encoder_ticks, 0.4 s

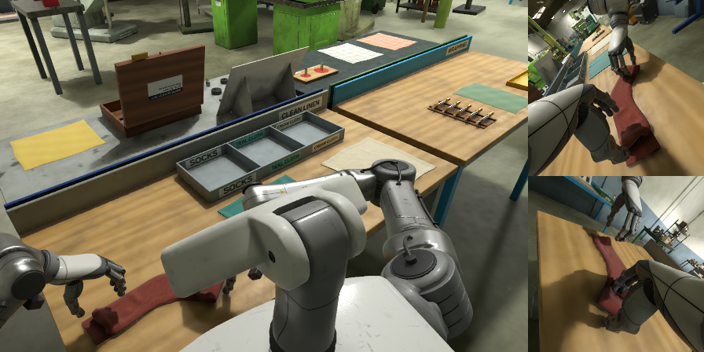R joints 64 51 -64 126 -124 57 -145, 456 -3 21, 6 9 -99, 55 83 11, 50, tips 13 18 134, 25 84 135, 6 84 135, -11 85 131. L joints 28 63 -15 135 88 -78 -9, 491 237 70, 0 0 -100, -34 94 0, 69, tips 12 -8 134, 25 -93 135, 7 -94 136, -11 -94 132. Torso joints 655. Base. Camera -125 123 755, 74 -34 -58, -43 -90 -1
2775,2623,1325,3480,637,2696,404,50,13,18,134,25,84,135,6,84,135,-11,85,131,2362,2769,1873,3581,3051,1166,1949,69,12,-8,134,25,-93,135,7,-94,136,-11,-94,132,655,0,0,2048

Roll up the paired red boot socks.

2755,2639,1334,3503,608,2676,412,36,15,25,134,25,77,135,6,77,135,-11,77,131,2363,2769,1872,3581,3051,1166,1949,69,12,-8,134,25,-93,136,7,-94,136,-11,-93,132,655,0,0,2048
